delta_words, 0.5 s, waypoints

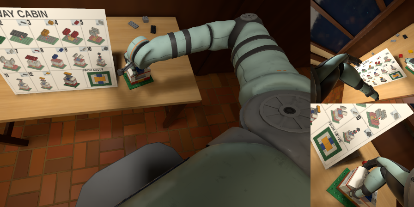R -52 482 378, 4 100 -1, -43 2 90, 63, tips 11 1 104, 17 77 105, 4 77 104. L -186 91 247, 0 100 0, 49 0 -87, 81, tips 13 10 103, 18 -89 104, 3 -90 105. Base. Head -30 55. Camera 1268, 10 91 41, 99 -11 0

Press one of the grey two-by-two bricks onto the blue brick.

R right 1 up 1 near 1 tipaway 0 open 18t501488499i500512500m500513501 L right 1 up 1 near 1 tipaway 0 B500500500 E501500
